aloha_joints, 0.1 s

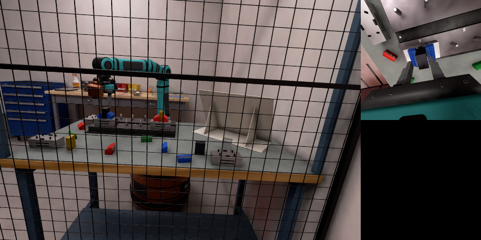R joints 42 -1 93 0 87 -30, 502 -392 148, 0 0 -100, 20 98 0, 42. Base. Camera 1563 -170 346, -95 20 -25, 19 98 6
[0.728, -0.012, 1.630, 0.002, 1.523, -0.525, 0.38, 0.000, 0.000, 0.000]

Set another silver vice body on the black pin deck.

[0.797, -0.019, 1.601, 0.002, 1.561, -0.609, 0.38, 0.000, 0.000, 0.000]
